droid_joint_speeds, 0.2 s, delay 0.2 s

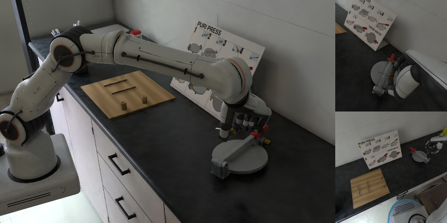R joints 44 37 63 8 96 -101, 611 -335 135, -13 18 -97, 90 43 -4, 2, tips 24 49 154, 26 81 156, 9 63 92, -15 60 82, -31 59 74. Torso joints 425. Base. Camera 107 -1233 798, 29 82 -49, 93 -36 -6

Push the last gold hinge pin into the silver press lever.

[0.19, 0.55, -0.61, 0.05, 0.34, -0.20, 1.00, 0.005, 0.001, 0.001, 0.000, 0.000, 0.000, 0.000, 0.000, 0.000, 0.000, 0.000, 0.000, 0.000, 0.000, 0.000, 0.000, 0.000, 0.000, 0.00]
